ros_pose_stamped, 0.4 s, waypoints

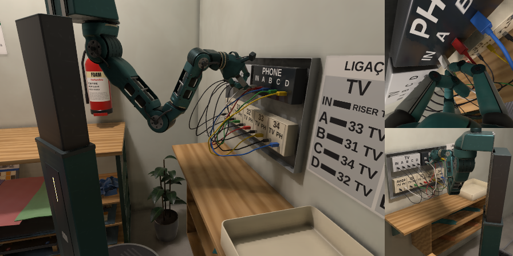R 406 -443 384, 67 -32 -67, -60 29 -74, 15, tips 0 29 104, 8 5 147, -8 4 147. Base. Camera -421 -826 493, 75 59 -30, 63 -78 1
pose: {position: {x: 0.4063, y: -0.4433, z: 0.3843}, orientation: {x: -0.487, y: 0.772, z: -0.345, w: 0.217}}
gripper: {position: 0.0146}
thumb: {thumb_x: 0.0000, thumb_y: 0.0288, thumb_z: 0.1041}
index: {index_x: 0.0080, index_y: 0.0046, index_z: 0.1467}
middle: {middle_x: -0.0076, middle_y: 0.0044, middle_z: 0.1471}
base: {forward: 0.0000, left: 0.0000, turn_left: 0.000}

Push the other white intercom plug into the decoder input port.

pose: {position: {x: 0.4083, y: -0.4412, z: 0.3851}, orientation: {x: -0.493, y: 0.769, z: -0.344, w: 0.216}}
gripper: {position: 0.0162}
thumb: {thumb_x: 0.0000, thumb_y: 0.0287, thumb_z: 0.1045}
index: {index_x: -0.0083, index_y: -0.0050, index_z: 0.1356}
middle: {middle_x: 0.0089, middle_y: -0.0053, middle_z: 0.1354}
base: {forward: 0.0004, left: 0.0000, turn_left: -0.001}
